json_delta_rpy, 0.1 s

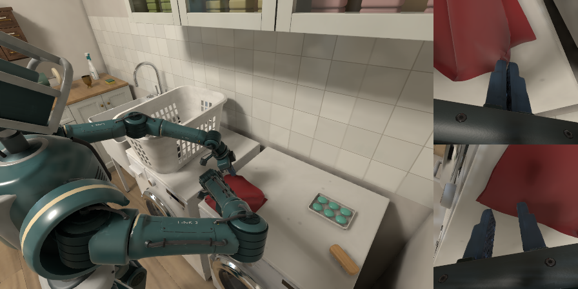R 462 -232 894, 26 -29 -92, 75 66 0, 27. L 600 -105 941, 31 -20 -93, 72 68 9, 2. Camera 70 -585 1614, 55 59 -58, 69 -72 -7

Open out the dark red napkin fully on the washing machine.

{"right": {"position": {"x": 0.7, "y": -1.2, "z": -6.9}}, "left": {"grip": 0.05}}
